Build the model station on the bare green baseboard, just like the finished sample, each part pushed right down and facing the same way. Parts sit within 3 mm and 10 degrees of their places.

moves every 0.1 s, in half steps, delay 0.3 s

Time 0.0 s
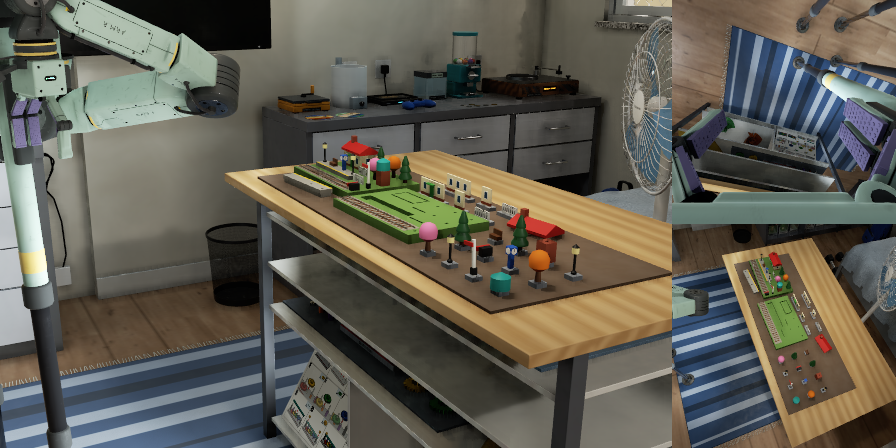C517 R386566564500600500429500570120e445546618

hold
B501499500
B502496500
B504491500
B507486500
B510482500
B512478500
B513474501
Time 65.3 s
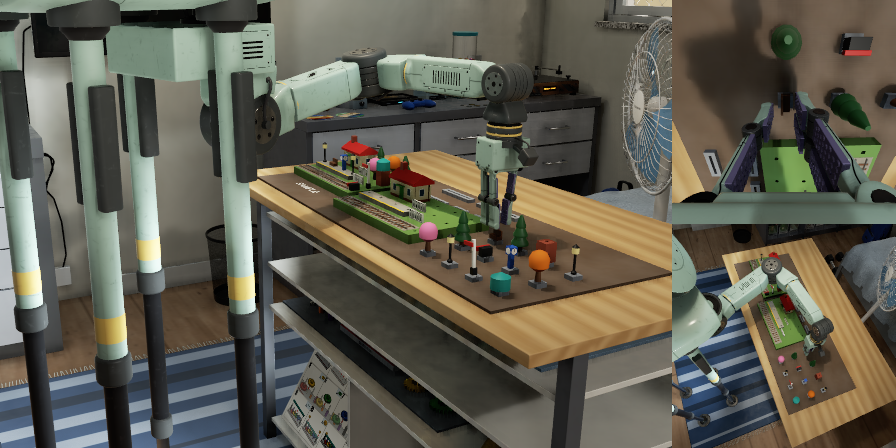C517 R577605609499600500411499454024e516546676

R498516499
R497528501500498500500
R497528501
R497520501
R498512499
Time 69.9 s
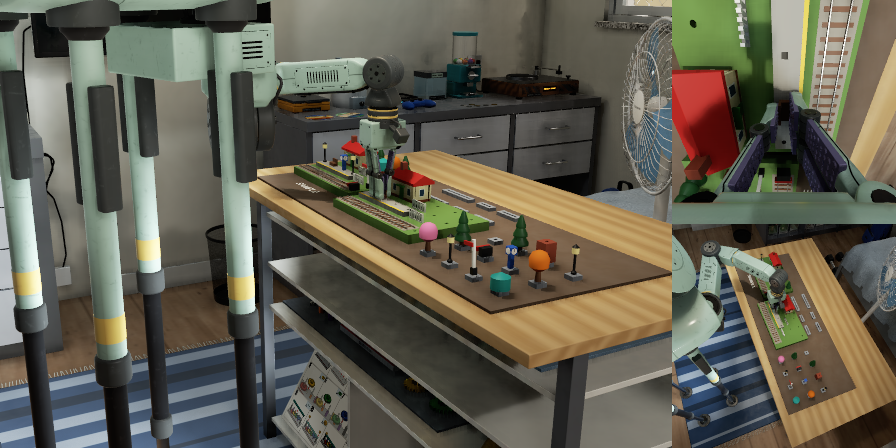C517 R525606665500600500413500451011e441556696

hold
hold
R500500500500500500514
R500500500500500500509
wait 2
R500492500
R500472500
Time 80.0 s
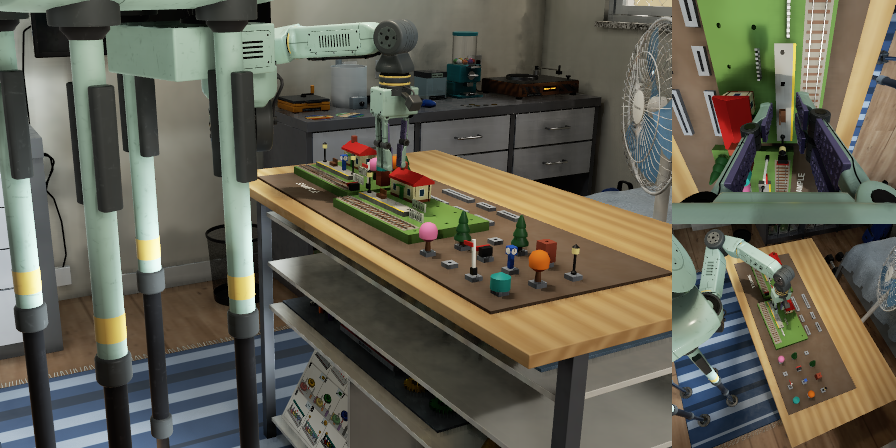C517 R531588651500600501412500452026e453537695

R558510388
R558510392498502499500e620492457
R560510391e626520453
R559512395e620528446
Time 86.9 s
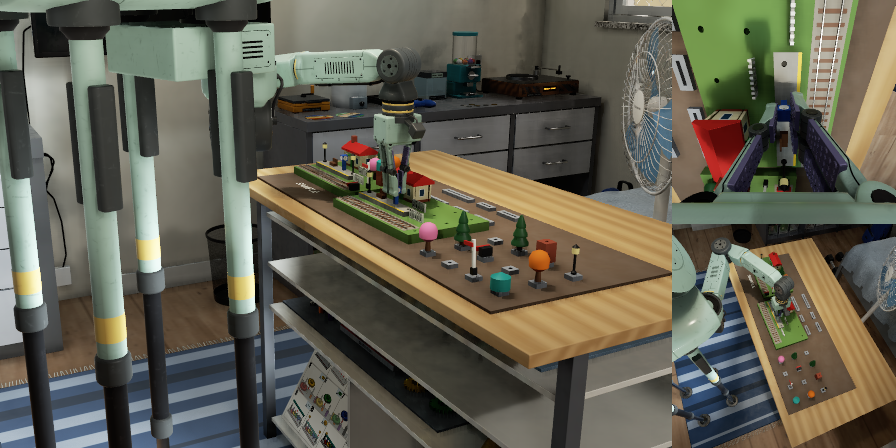C517 R531601652500600500412500452013e454550697

hold
hold
R500500500500500500514
R500500500500500500509
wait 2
R500494500
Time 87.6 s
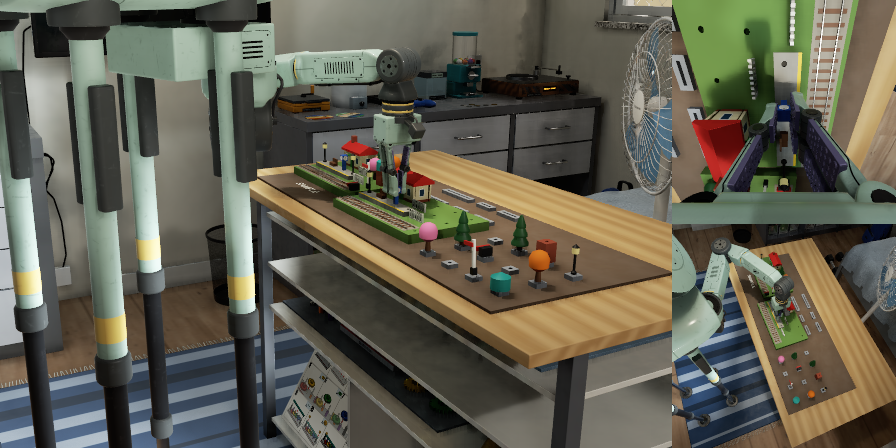C517 R531601652500600500412500452014e454550697

R499476502
R504460497500500500503
R513450482
R530452461
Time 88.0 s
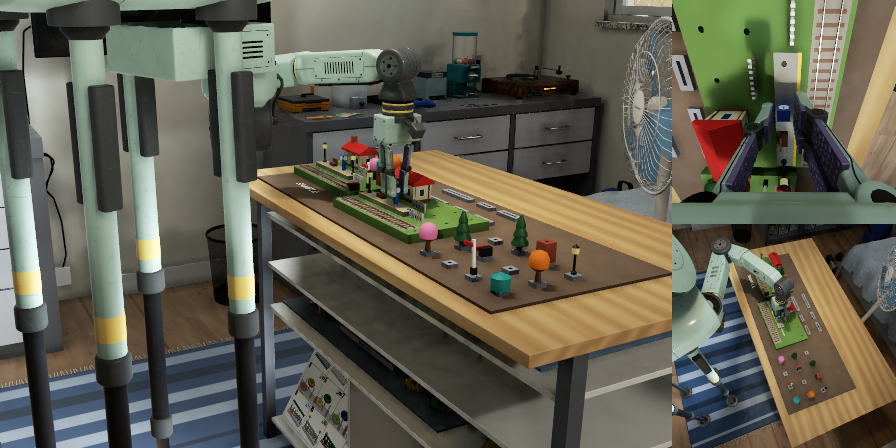C517 R531601652500600500412500452022e454550697

R553468433
R572484408
R577494398
R581498395498502499500
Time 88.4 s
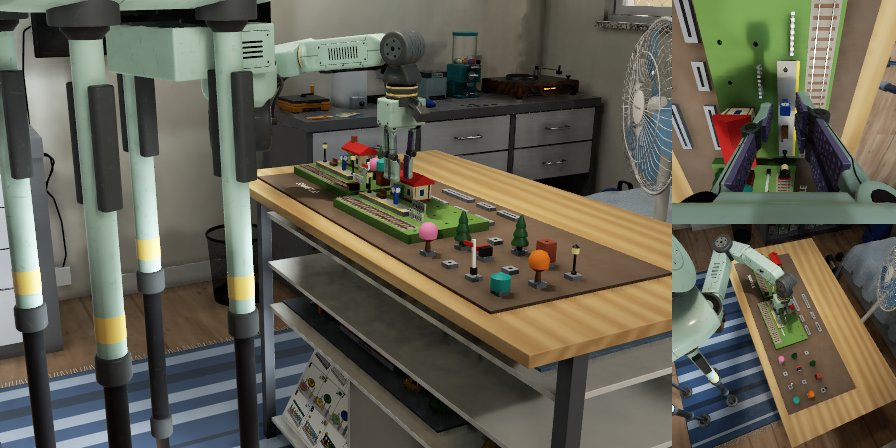C517 R534592649500600500412500452025e459544696

R577504398
R576506397
R576508397
R576506395
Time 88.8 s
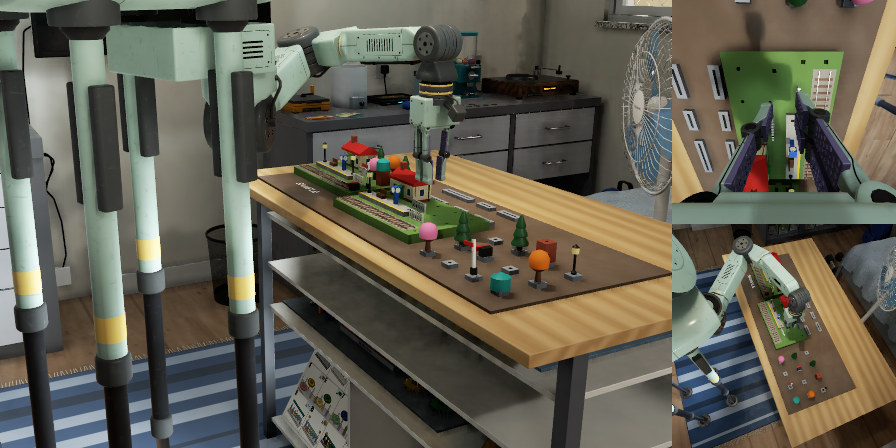C517 R550589628499600500412500452025e485537691

R578506396
R580504397499502497500
R580502397
R578502400
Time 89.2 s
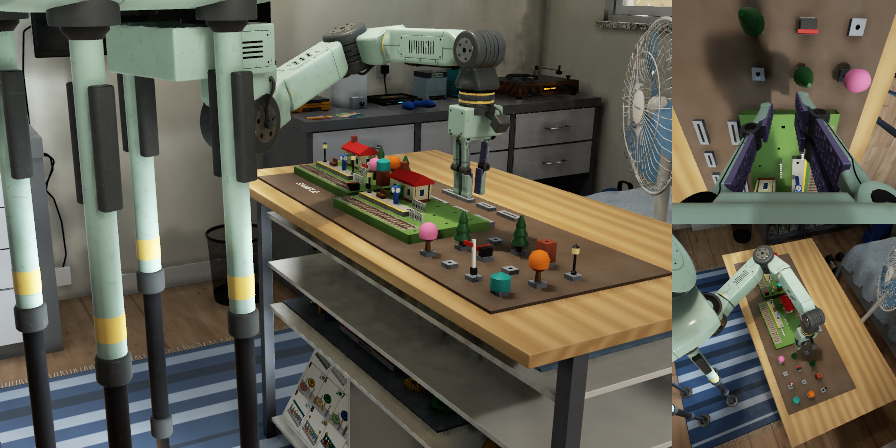C517 R565590607499600500412499453025e509534677

R582506398
R582512402501502498500
R575516412
R563520426
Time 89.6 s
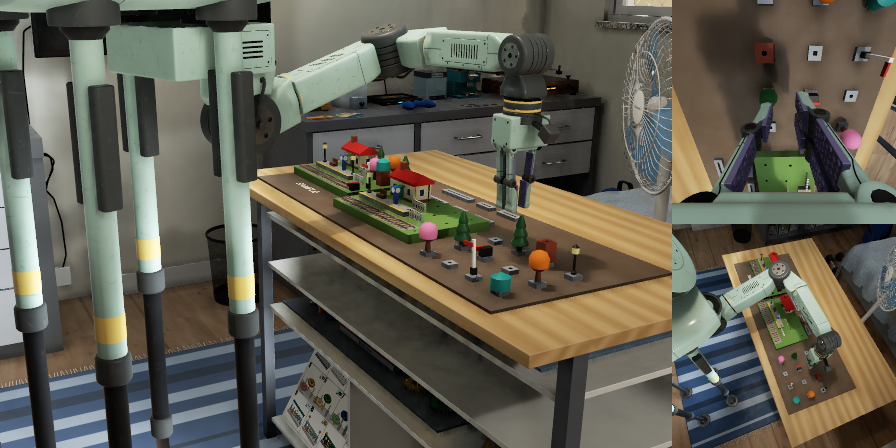C517 R581591585499600500411499453025e528534658

R544526451
R527524473
R512516490
hold
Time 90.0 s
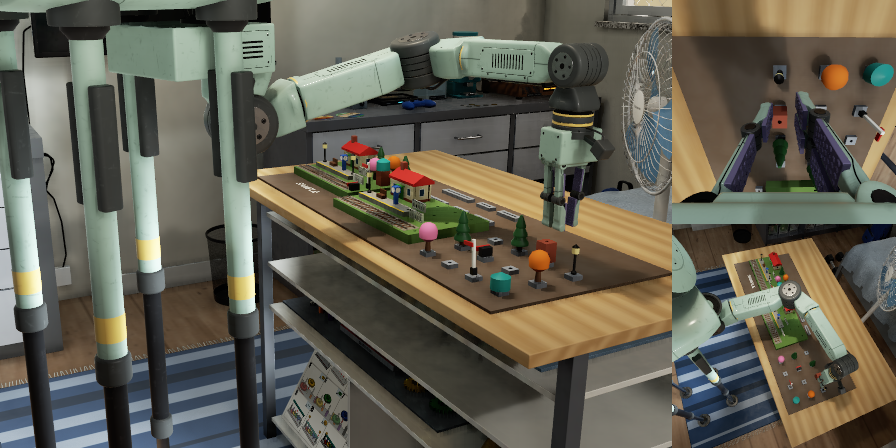C517 R598594565499600501411499454025e542538634

hold
hold
R502508501
R502516501
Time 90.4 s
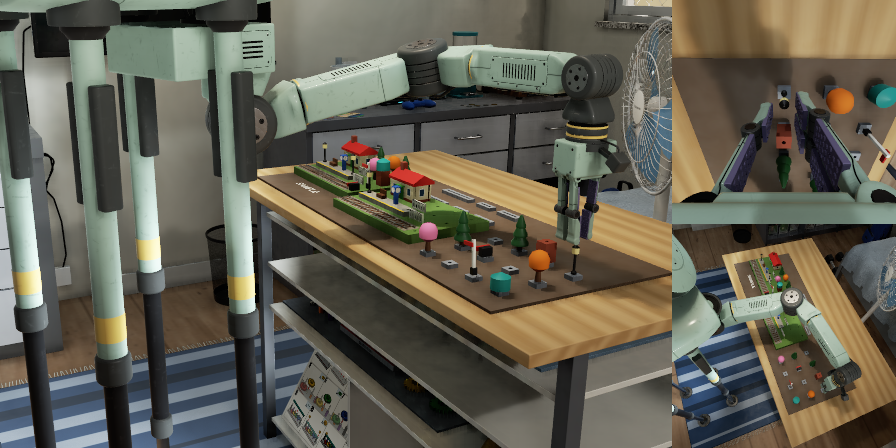C517 R600597563500600501411500454025e543539632

R502520501
R500520500
R500518500
R500516500
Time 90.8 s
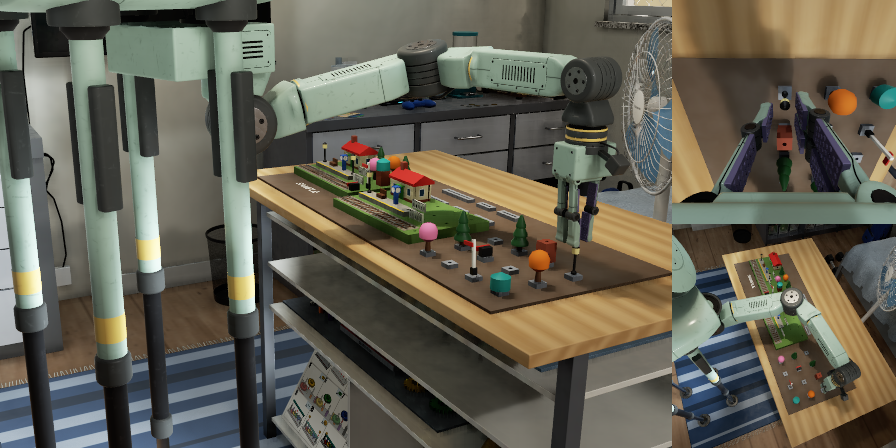C517 R600598563500600500411500454025e543540632

R500512500
R500510500500500500475
hold
hold
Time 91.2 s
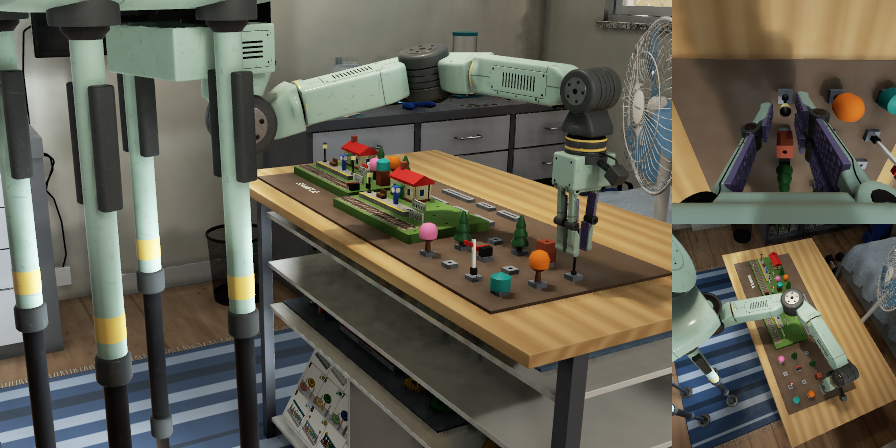C517 R600602563500600500411500454025e543542633

hold
hold
hold
R500496500
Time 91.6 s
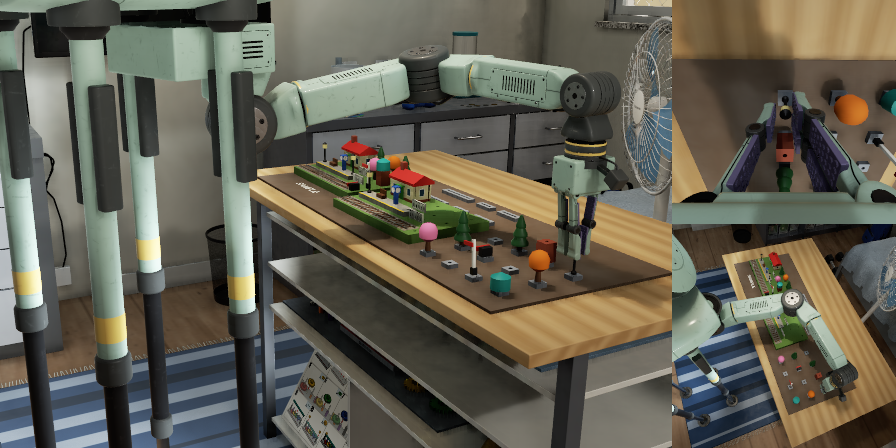C517 R600604563500600500411500454014e543542633

R502478501
R500456504
R484440523
R464436545
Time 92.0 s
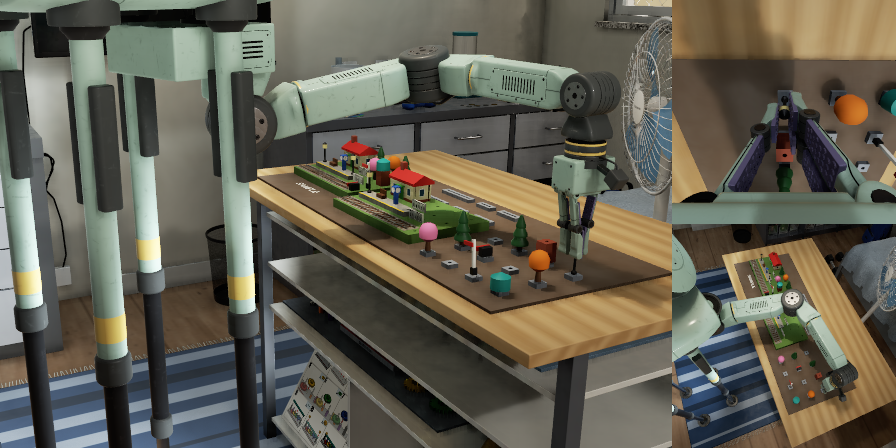C517 R600603563500600500411500454010e543542633

R444450573
R428470592e447484603
R421492597499498502500
R419500601
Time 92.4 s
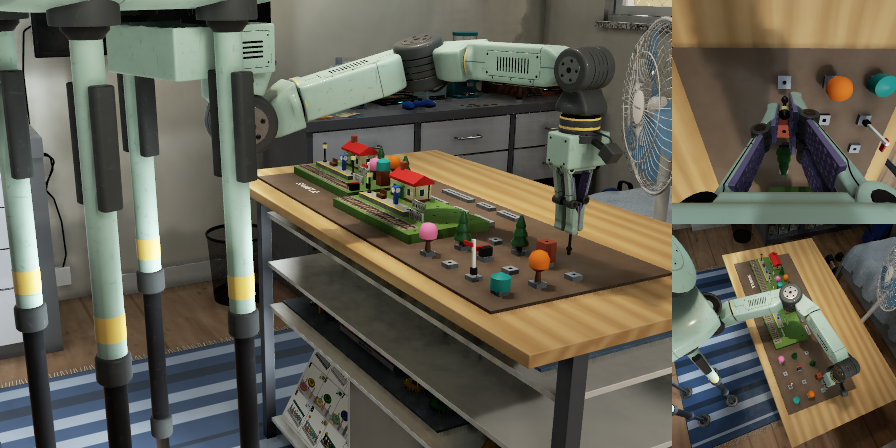C517 R595591569501600500411501454010e537534643

R417502604
R419500605
R422500604500498504500
R422500604
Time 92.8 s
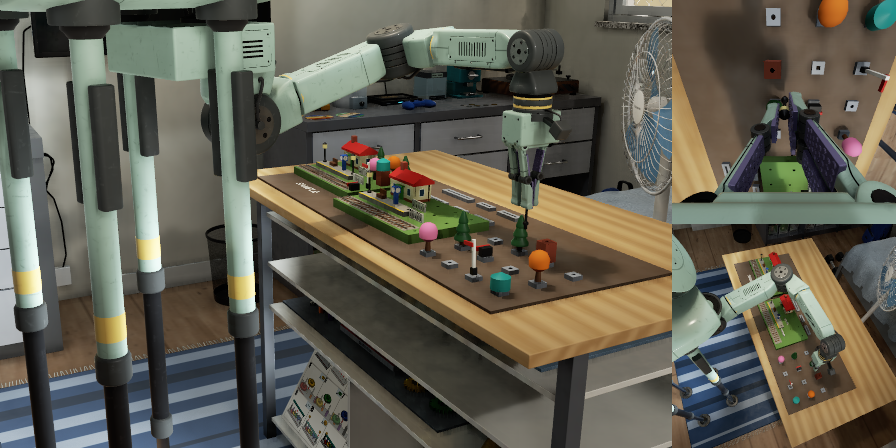C517 R582589587502600500411501454010e527534660

R420500603
R416502601
R416506603
R416510601501498503500
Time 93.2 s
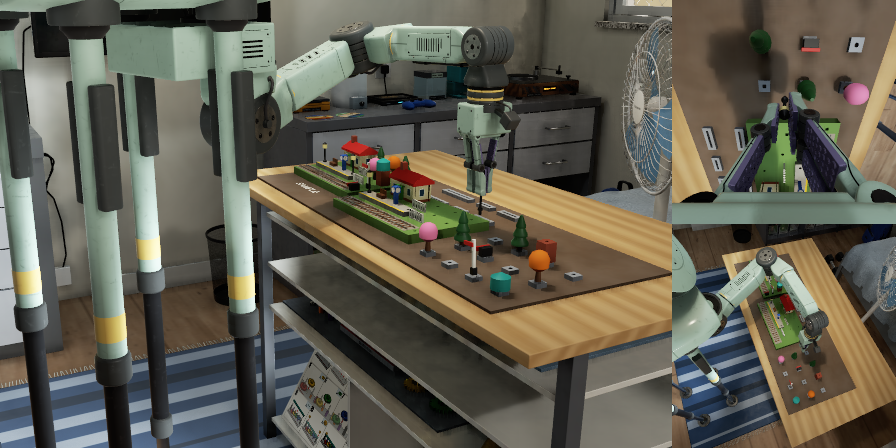C517 R565589608501600500412501453010e508534678

R424514590
R434518579
R453524555e429532518
R473526531
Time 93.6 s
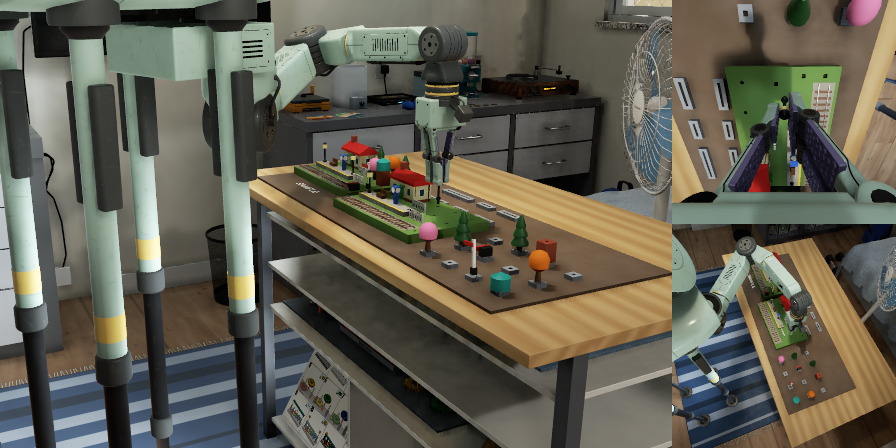C517 R548589629501600500412500452010e483537691

R487520513
R496512504
R500506500
hold
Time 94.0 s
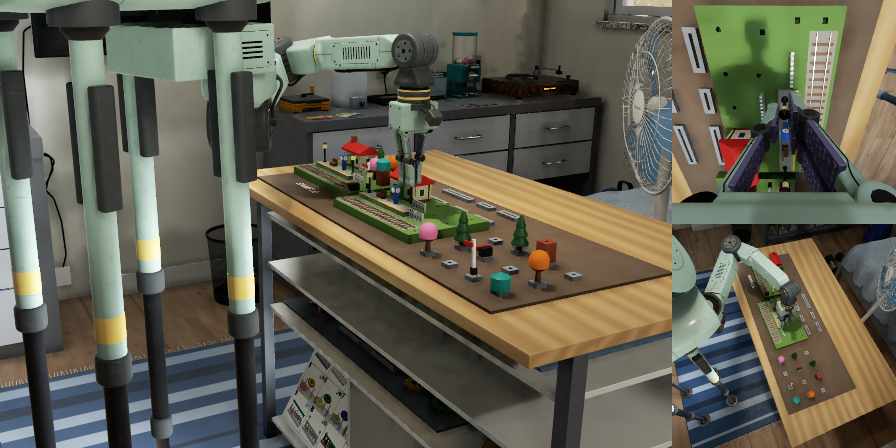C517 R538594641500600500412500452010e467543696

hold
hold
R500502500
R499506497
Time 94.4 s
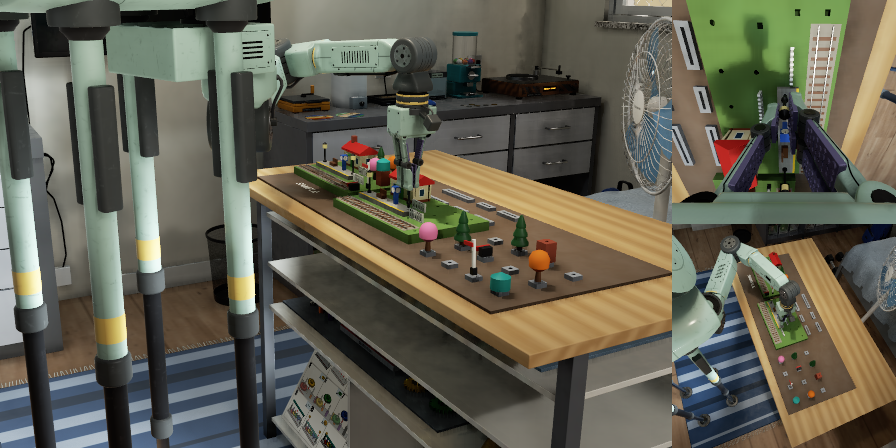C517 R538596642499600500412500452010e466544696

R499510497
R498510499
R499512502
R500512500
R500512500
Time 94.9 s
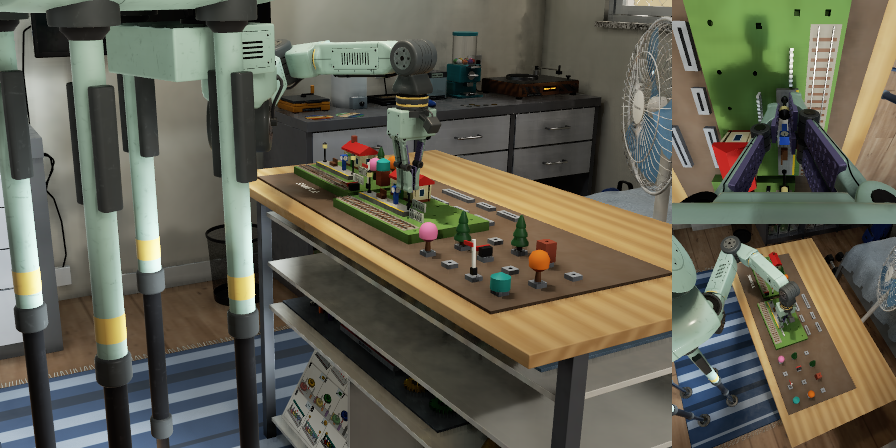C517 R538597642499600500412500452010e466544696

hold
hold
R500500500
hold
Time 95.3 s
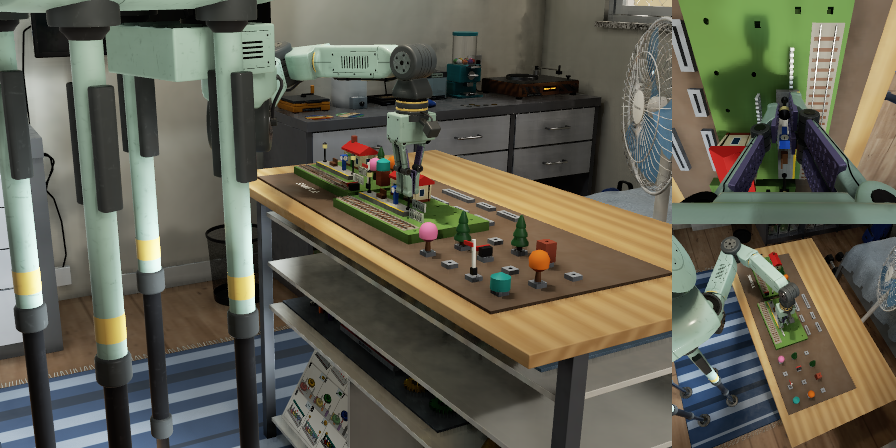C517 R537599642500600500412500452010e466545696

hold
hold
R500500500500500500514
R500500500500500500509
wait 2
R500494500
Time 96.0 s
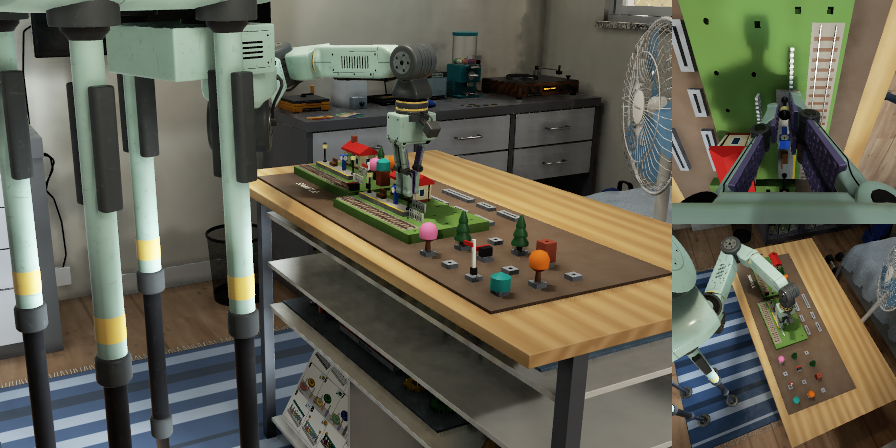C517 R537599642500600500412500452013e466545696

R500476500
R504458496500500500524
R512450481
R525456459
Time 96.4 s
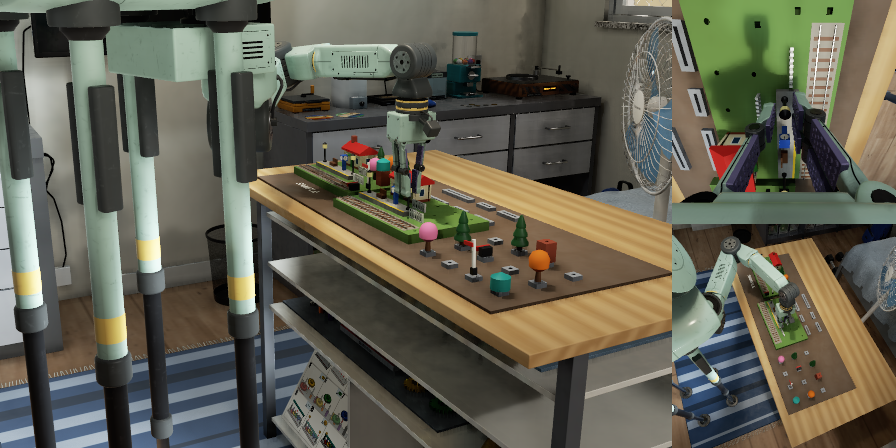C517 R537598642499600500412499452019e466545696

R542478425500502500500
R557502399
R563514386500502500500
R561518385
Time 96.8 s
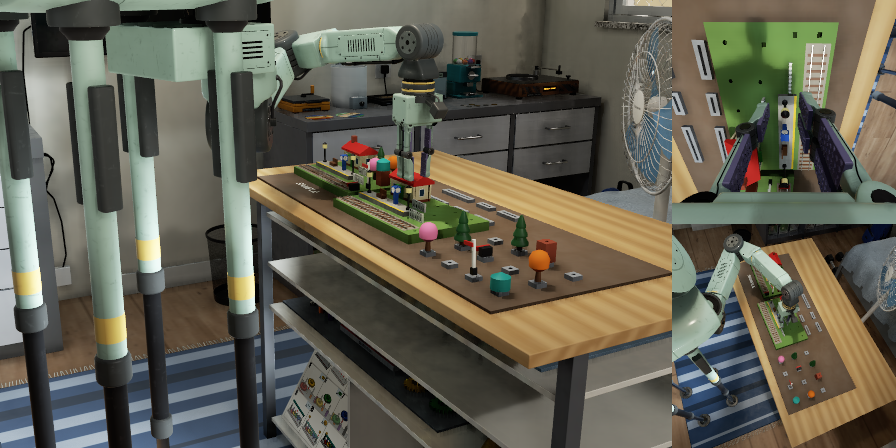C517 R541588636500600500412500452038e471539695

R552518399499502497500
R544516415
R531512437498502499500
R520508459
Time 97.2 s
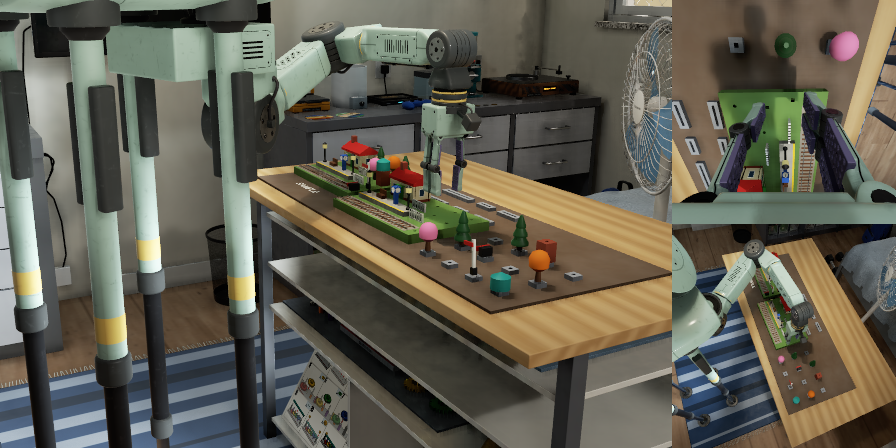C517 R553591613499600501412499453043e496534686

R510504480
R503502495
hold
hold
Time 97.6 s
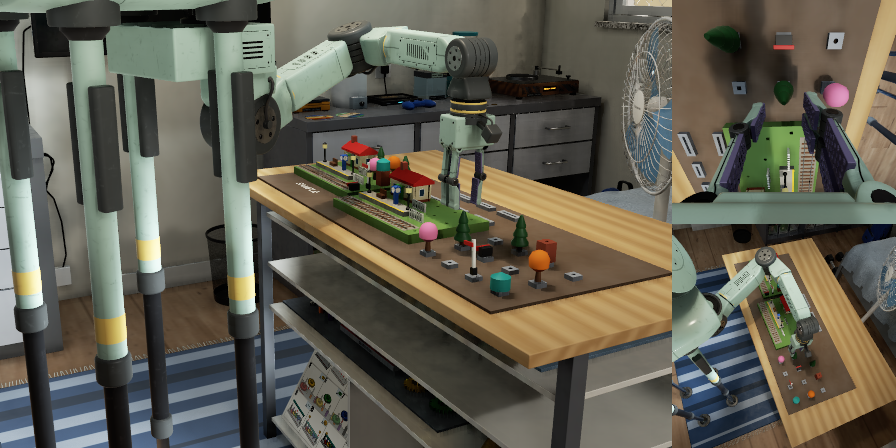C517 R559593601499600500411499454043e509533677

R502510501
R502522501
R500528500
R500528500
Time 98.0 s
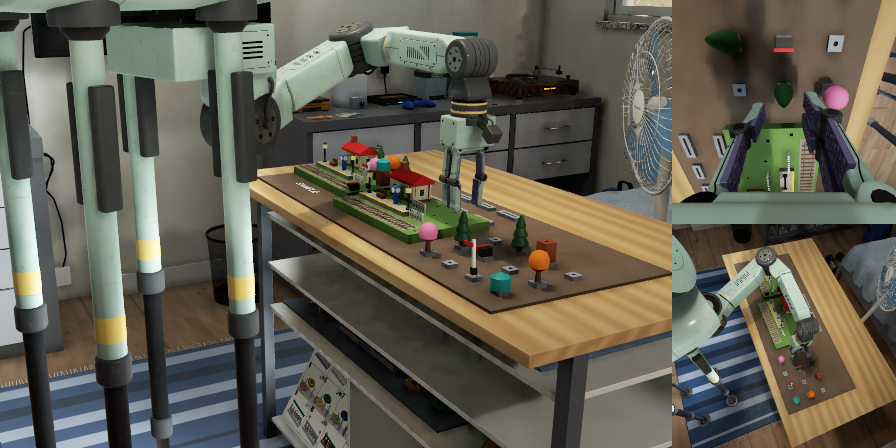C517 R559594601500600500411500454043e510534677

R500534500
R500542500
R502542501
R502538501
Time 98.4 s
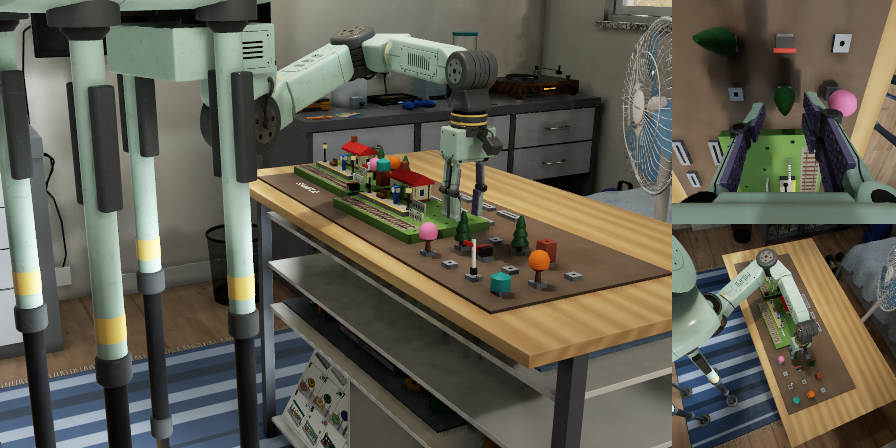C517 R559599601500600500411500454043e511536677

R500526500
R500518500
R500512500
R498508499500500500478
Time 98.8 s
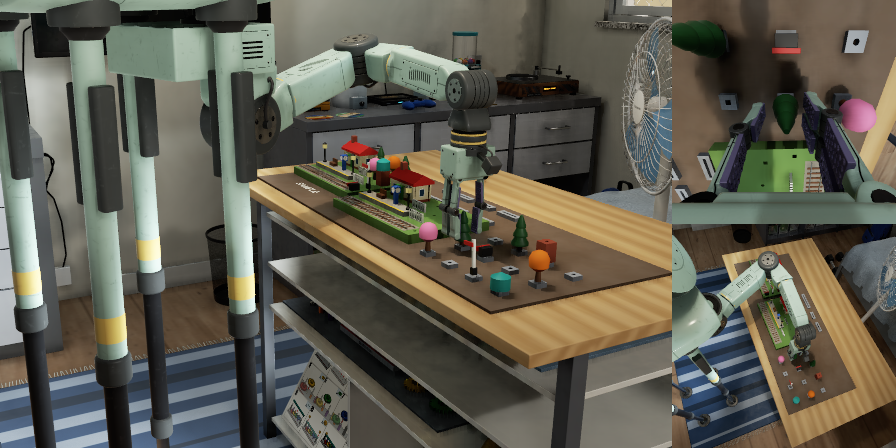C517 R560608601499600500411499454043e512540677

R498504499
hold
hold
hold
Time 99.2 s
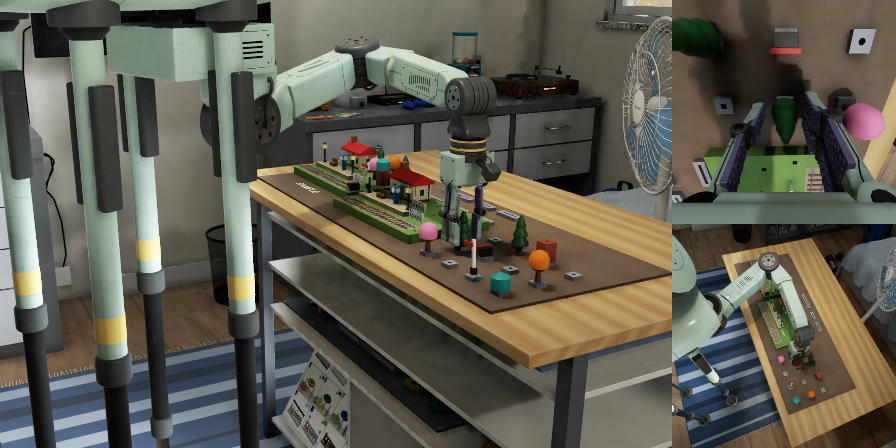C517 R559610601500600500411500454042e512541678

hold
R500498500
R502482501
R502464505
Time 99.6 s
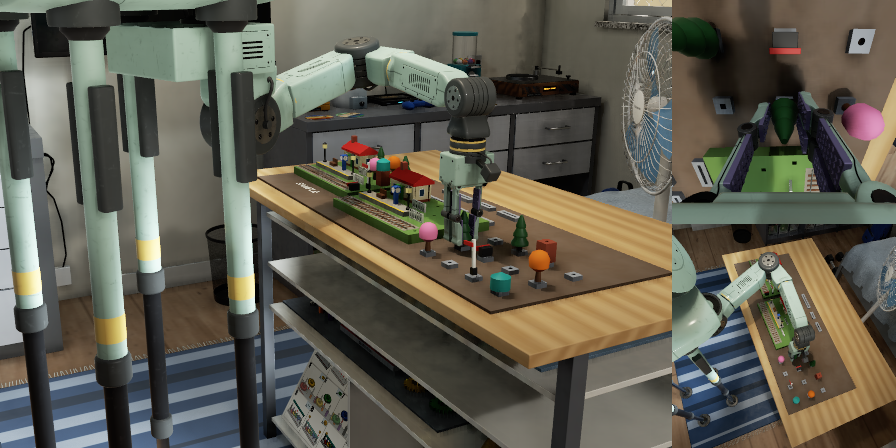C517 R559610601500600500411500454030e512541678

R497454528
R493454555
R490468584500498500500e431500544
R488482606
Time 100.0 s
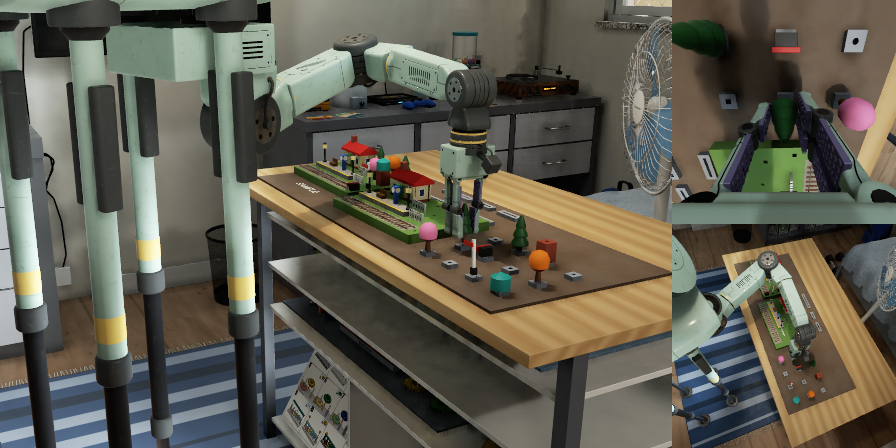C517 R560605602500600500411500454030e511539678

R488492619
R487496621502498501500
R490498624
R490502620
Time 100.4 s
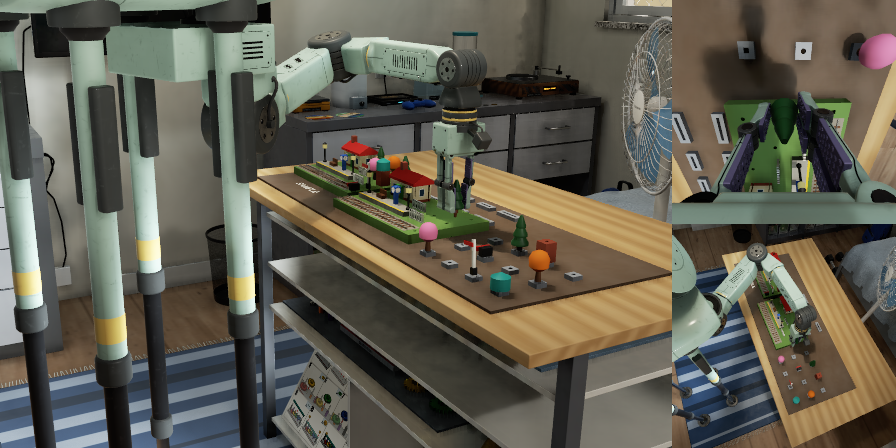C517 R557599620500600499411500454030e498539686

R491508605500498500500
R491514587
R493520559
R496524536
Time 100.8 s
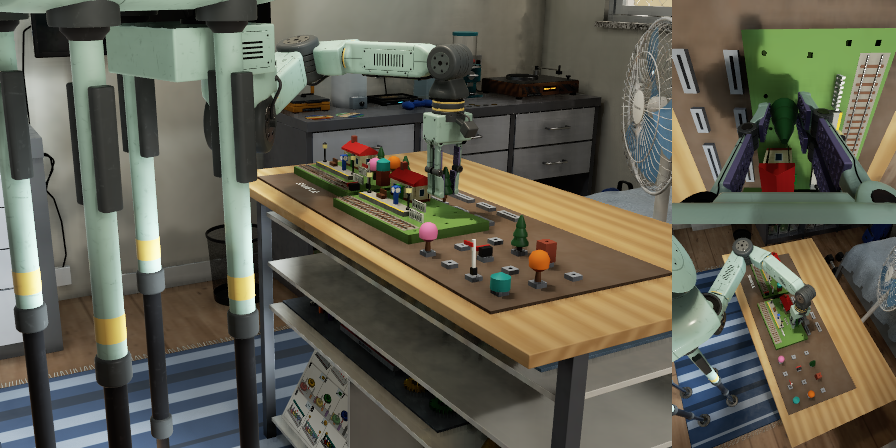C517 R555599645500600499412500453030e480541693

R499520515
R499512506
hold
R500502500
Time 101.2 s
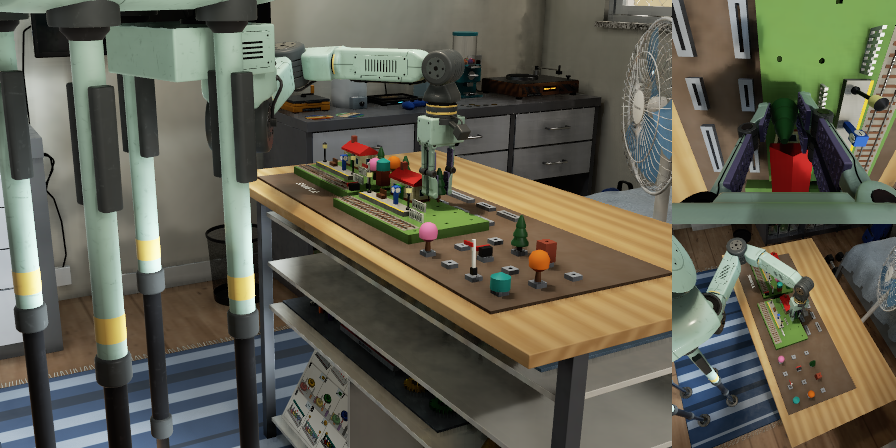C517 R554603657500600499412500452030e472545695

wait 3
R500504500
R501508498
R501512498
R502512501
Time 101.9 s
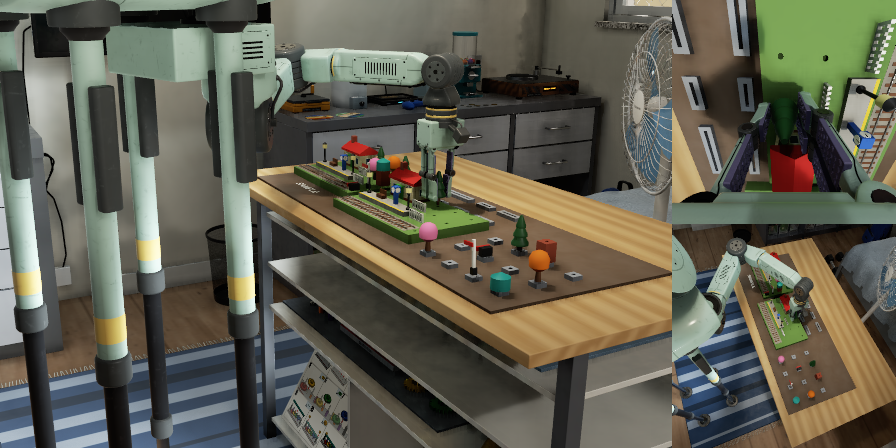C517 R554604657500600500412500452030e472545696

R502514501
R502512501
R502508501
hold
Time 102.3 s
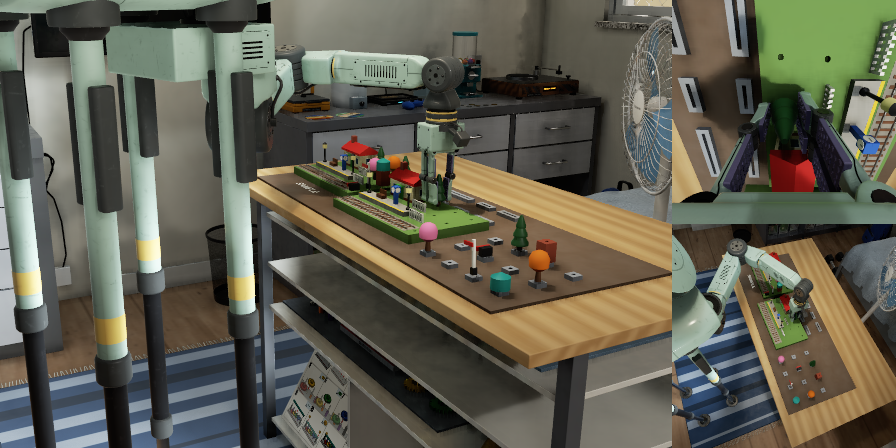C517 R554607657500600500412500452030e472546696

hold
R500502500
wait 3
R500500500
hold
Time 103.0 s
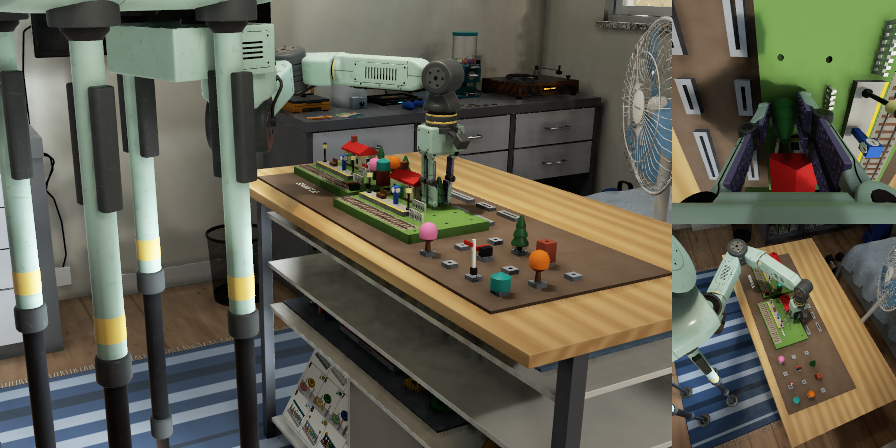C517 R554607657500600500412500452030e472547696

hold
hold
R500500500500500500515
R500500500500500500509
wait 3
R501486498
R502468496
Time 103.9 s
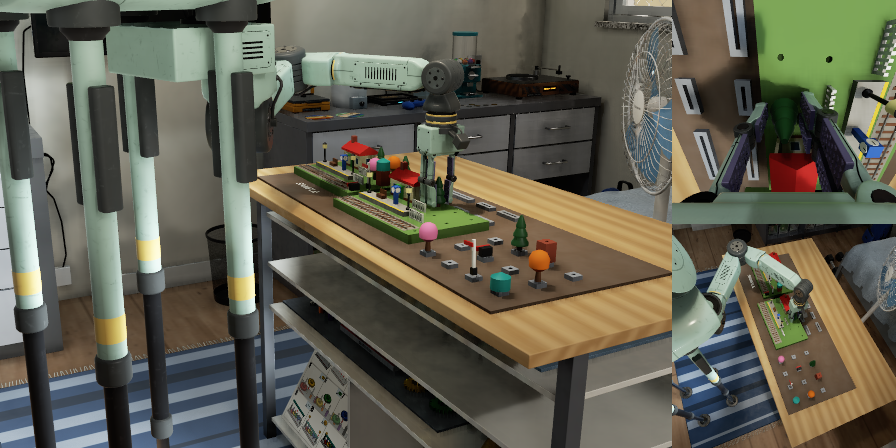C517 R554607657500600500412500452039e472547696

R504446493
R509434487
R524442456
R540464419502500501504
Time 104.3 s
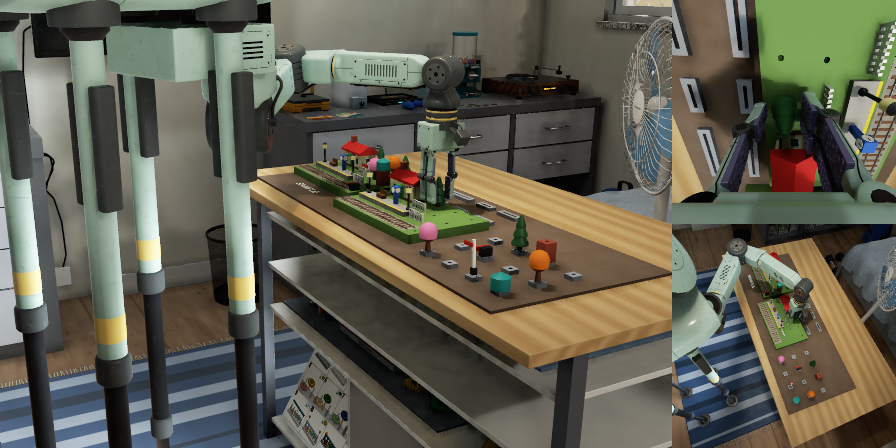C517 R554604657500600500412500452039e472545696

R550484395
R553494383500502500500
R555502380
R556504378
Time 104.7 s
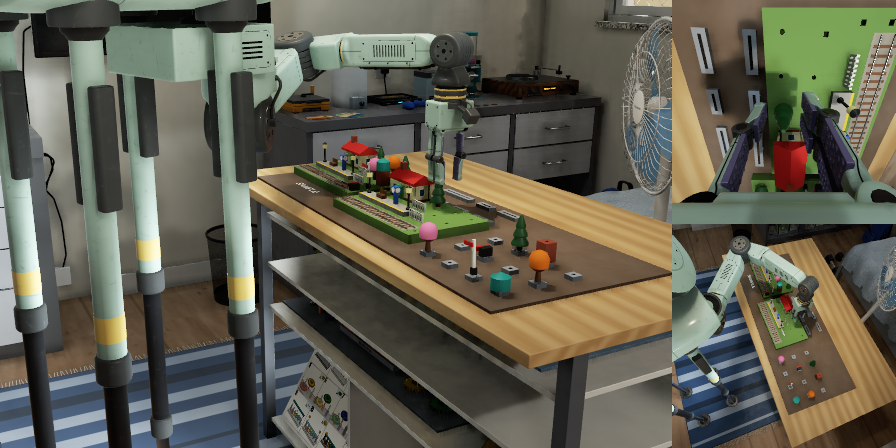C517 R560593645500600500412500452041e486537690

R557504381500502500500
R556502383
R550504393499502497500
R547502400
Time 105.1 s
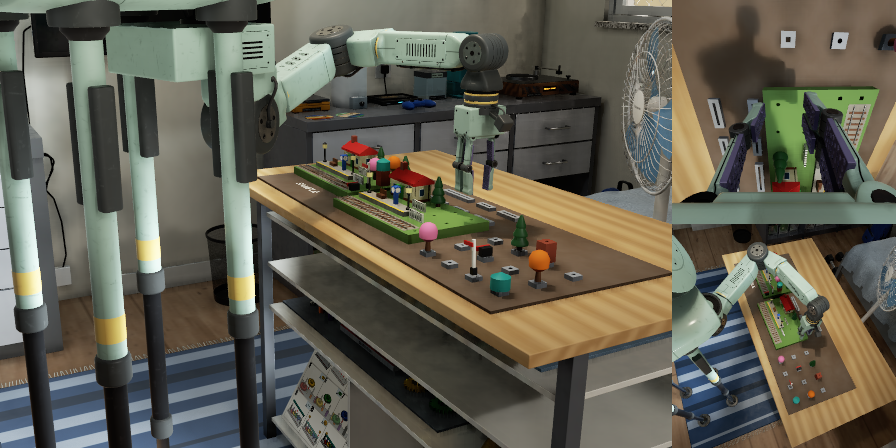C517 R570593623499600500412500453043e502536683

R537502425
R526500448
R512502475
hold
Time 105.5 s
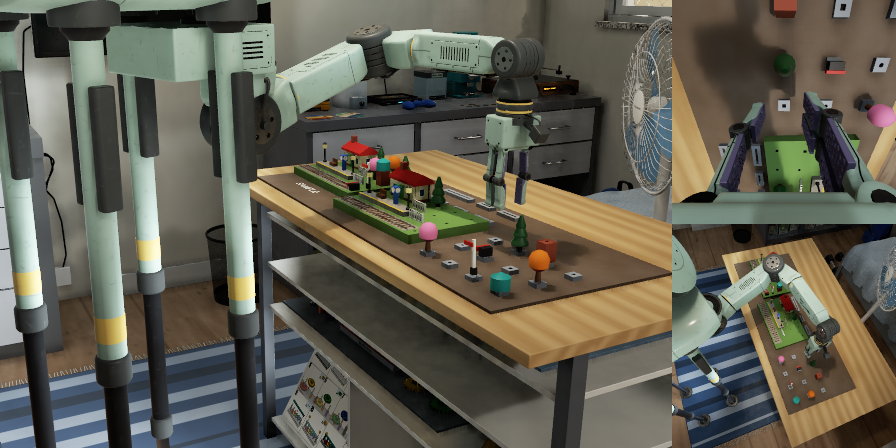C517 R580594601499600501411500454043e520535668

hold
hold
R502510501
R502522501
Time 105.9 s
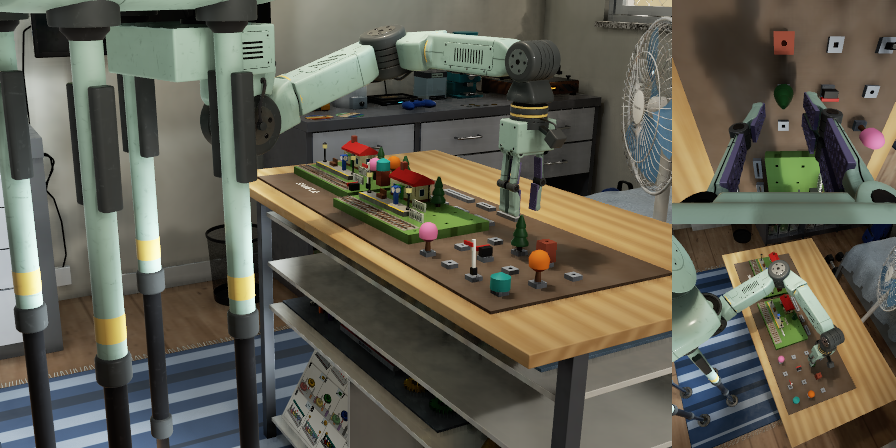C517 R584594593500600500411500454043e525535662

R500528500
R500526500
R500532500
R502540501
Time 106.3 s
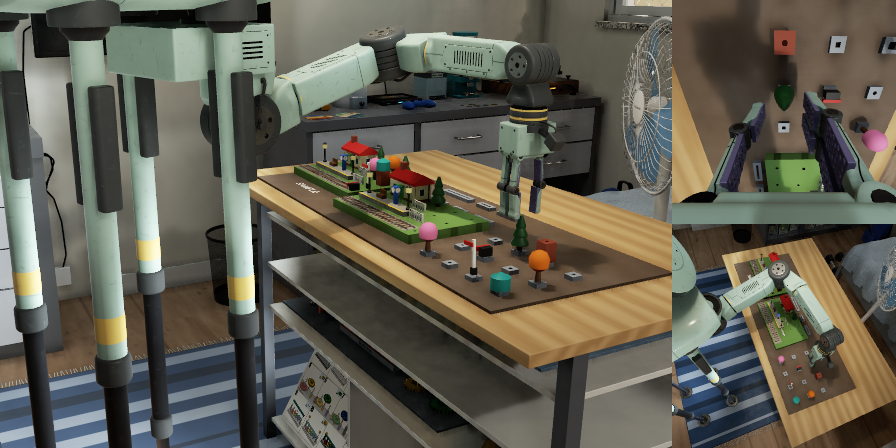C517 R584596594500600500411500454043e526536663

R502544501
R500536500
R498526499
R501518498
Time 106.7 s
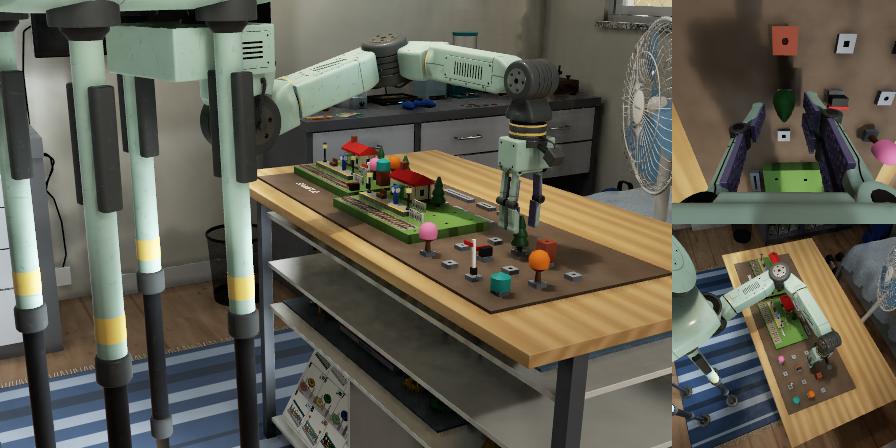C517 R584603594500600500411500454043e526539663

R501514498
R500510500
hold
hold
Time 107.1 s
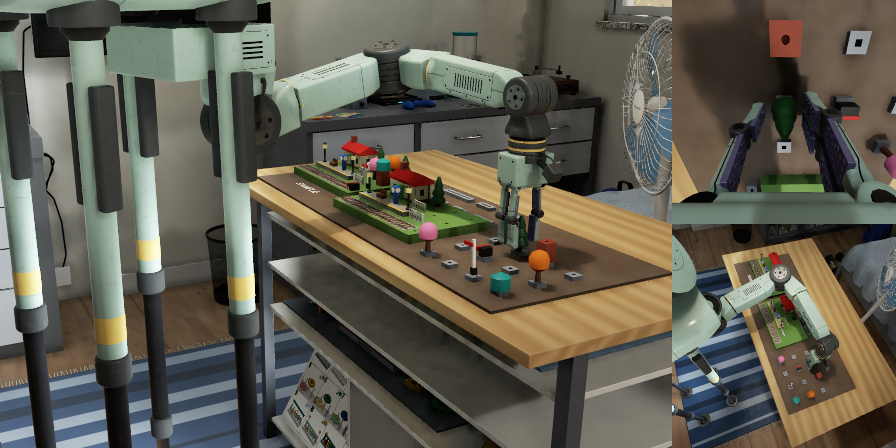C517 R584609594500600500411500454043e527542663

R500500500500500500478
hold
hold
hold
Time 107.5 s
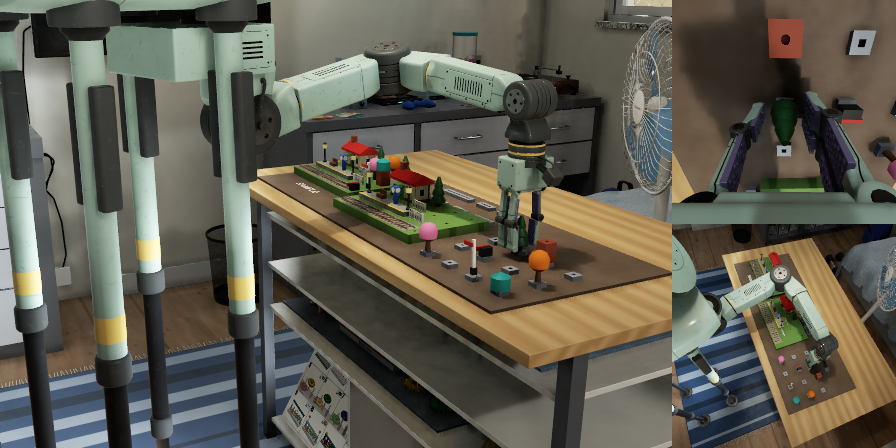C517 R584610593500600500411500454043e527542663

hold
hold
R502496501
R502480501
